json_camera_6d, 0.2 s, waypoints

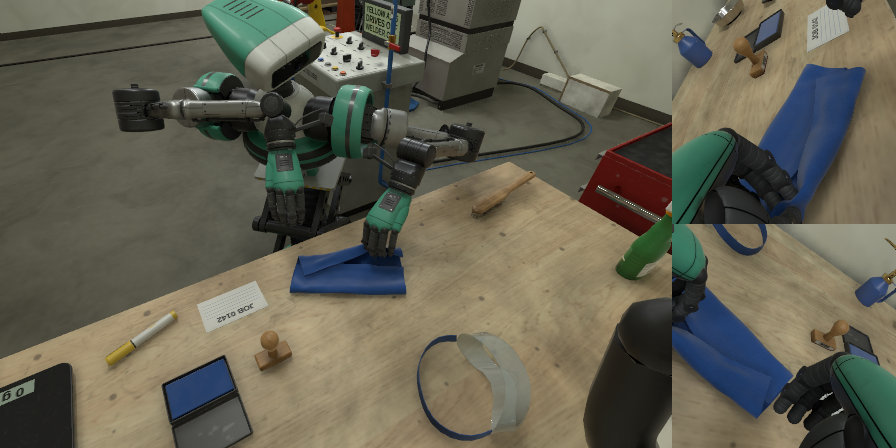R -89 -28 811, 1 75 66, 18 65 -73, 38, tips 15 20 124, 21 74 126, 4 73 125, -13 75 122, -28 77 109. L 90 49 824, -2 77 63, 59 -50 64, 3, tips 17 -42 122, 21 -60 125, 4 -60 125, -12 -56 122, -28 -59 110. Camera 624, -1 -75 -67
{"right": {"position": [-0.089, -0.028, 0.811], "rotation": [0.983, -0.127, 0.135, 0.185, 0.653, -0.735], "gripper": 0.038, "thumb": [0.015, 0.020, 0.124], "index": [0.021, 0.074, 0.126], "middle": [0.004, 0.073, 0.125], "ring": [-0.013, 0.075, 0.122], "little": [-0.028, 0.077, 0.109]}, "left": {"position": [0.090, 0.049, 0.824], "rotation": [-0.811, -0.384, 0.442, 0.585, -0.503, 0.636], "gripper": 0.003, "thumb": [0.017, -0.042, 0.122], "index": [0.021, -0.060, 0.125], "middle": [0.004, -0.060, 0.125], "ring": [-0.012, -0.056, 0.122], "little": [-0.028, -0.059, 0.110]}}

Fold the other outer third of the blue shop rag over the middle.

{"right": {"position": [-0.089, -0.028, 0.811], "rotation": [0.983, -0.127, 0.135, 0.185, 0.653, -0.735], "gripper": 0.038, "thumb": [0.015, 0.020, 0.124], "index": [0.021, 0.074, 0.126], "middle": [0.004, 0.073, 0.125], "ring": [-0.013, 0.074, 0.122], "little": [-0.028, 0.077, 0.109]}, "left": {"position": [0.090, 0.049, 0.824], "rotation": [-0.811, -0.384, 0.442, 0.585, -0.503, 0.636], "gripper": 0.018, "thumb": [0.015, -0.029, 0.123], "index": [0.021, -0.068, 0.125], "middle": [0.004, -0.070, 0.125], "ring": [-0.012, -0.070, 0.122], "little": [-0.028, -0.071, 0.110]}}
